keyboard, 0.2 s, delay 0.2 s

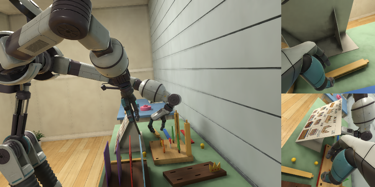R -65 258 1157, 14 97 -18, 20 15 97, 48, tips 22 24 154, 30 92 155, 5 92 155. L 82 433 1543, -5 96 27, 98 0 18, 40, tips 21 -28 153, 30 -88 154, 6 -88 154. Base. Camera 1252, -1 11 99, 100 9 0

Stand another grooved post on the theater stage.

L> a1 f4 w1
